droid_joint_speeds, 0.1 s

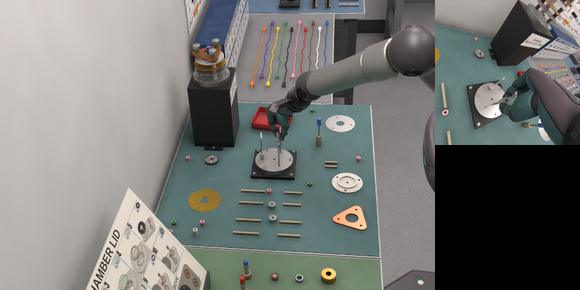R joints -51 49 -61 111 47 18 9, 551 -28 140, 0 0 -100, 76 -65 0, 1, tips 16 34 124, 16 56 125, 7 45 62, -10 43 56, -22 42 51. Torso joints 754. Base. Camera 308 1378 1180, 23 -77 -60, -97 -23 -8

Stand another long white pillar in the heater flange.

[0.00, 0.01, 0.00, -0.01, 0.00, 0.00, 0.01, 1.00, 0.000, 0.000, 0.000, 0.001, -0.013, -0.005, 0.000, 0.000, 0.000, 0.000, 0.000, 0.000, 0.000, 0.000, 0.000, 0.000, 0.000, 0.000, 0.00]
